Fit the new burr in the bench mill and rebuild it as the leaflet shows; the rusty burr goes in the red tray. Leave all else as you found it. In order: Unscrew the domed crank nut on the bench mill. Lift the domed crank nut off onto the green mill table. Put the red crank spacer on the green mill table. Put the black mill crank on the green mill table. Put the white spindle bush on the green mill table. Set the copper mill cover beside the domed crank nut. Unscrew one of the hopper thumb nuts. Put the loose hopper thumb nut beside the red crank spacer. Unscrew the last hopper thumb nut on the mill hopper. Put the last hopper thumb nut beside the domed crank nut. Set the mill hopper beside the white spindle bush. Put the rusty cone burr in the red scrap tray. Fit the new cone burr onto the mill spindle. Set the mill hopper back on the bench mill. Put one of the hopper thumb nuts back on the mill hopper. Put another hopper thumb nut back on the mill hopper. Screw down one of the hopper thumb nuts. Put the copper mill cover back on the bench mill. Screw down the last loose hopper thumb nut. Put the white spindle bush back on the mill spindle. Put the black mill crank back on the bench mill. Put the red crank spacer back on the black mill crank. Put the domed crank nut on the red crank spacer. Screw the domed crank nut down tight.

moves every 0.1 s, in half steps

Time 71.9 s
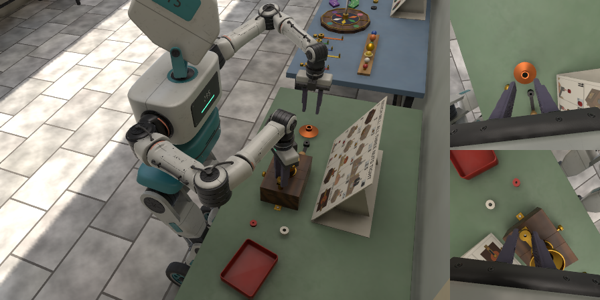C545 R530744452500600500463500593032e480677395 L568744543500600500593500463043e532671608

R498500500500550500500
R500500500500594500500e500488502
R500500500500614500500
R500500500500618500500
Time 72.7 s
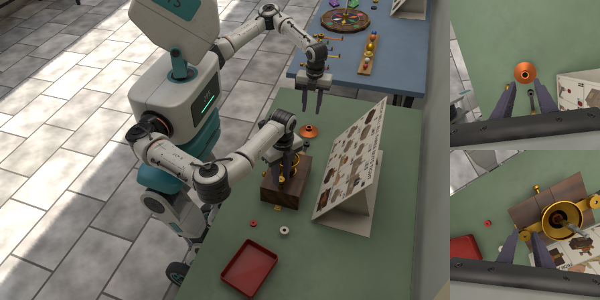C545 R530744452500600500590500544032e480674396 L569744543500600500593500463043e532671608

R500500500502618500500
R500500500500618500500
R500500500500618500500e498484501
R500500502500618500500
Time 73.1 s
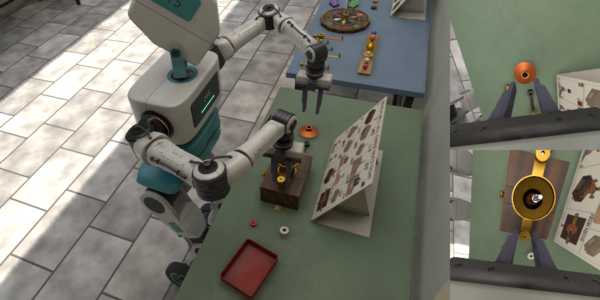C545 R530744452500600500591500458032e480672396 L569744543500600500593500463043e532671608

R500500500500618500500
R500500500500618500500
R500500500500618500500
R500500500500616500500e497480503
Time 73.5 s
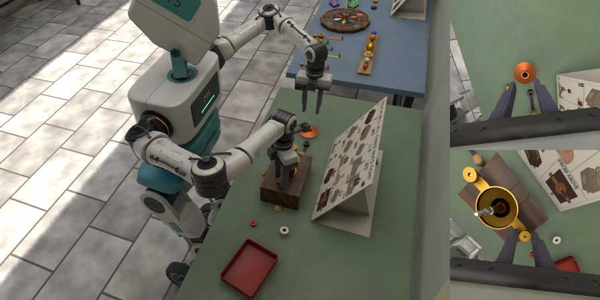C545 R530744452500600500523500403032e479669397 L568744543500600500593500463043e532671608

R500500500500616500500
R500500500500618500500
R500500500500618500500
R500500500500618500500
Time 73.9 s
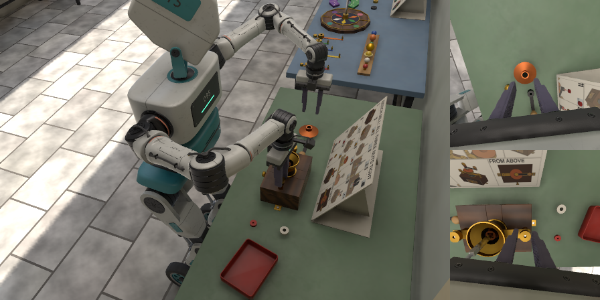C545 R530744452500600500439500421032e479666397 L568744543500600500593500463043e532671608

R500500500500618500500
R500498500500618500500e498478508
R500500500500618502500
R500500500500610502481
